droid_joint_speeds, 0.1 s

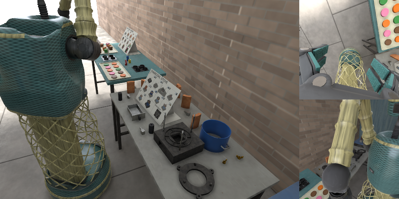R joints 156 -9 45 114 -16 -44 56, 507 179 434, 0 0 -100, 0 -100 0, 112. Torso joints 705. Base. Camera -950 -785 892, 83 14 -54, 19 -98 3

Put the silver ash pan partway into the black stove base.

[0.00, 0.00, 0.00, 0.00, 0.00, 0.00, 0.00, 0.00, 0.000, -0.006, 0.000, -0.47]
